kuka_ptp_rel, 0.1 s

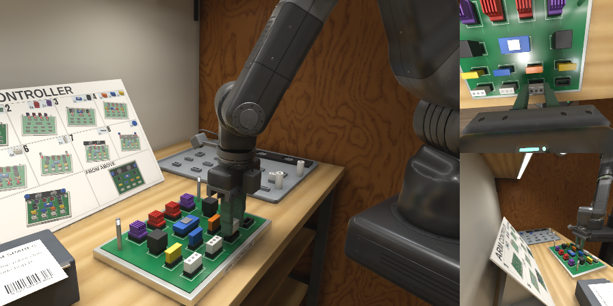R joints -58 42 111 0 26 39, 311 278 51, 0 0 -100, 33 -94 0, 29. Torso joints 486. Base. Camera -105 638 375, 73 -61 -32, -63 -78 4

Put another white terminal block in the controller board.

PTP_REL {A1 -0.06, A2 0.60, A3 0.08, A4 -0.03, A5 -0.67, A6 0.09}
GRIP(19.0)
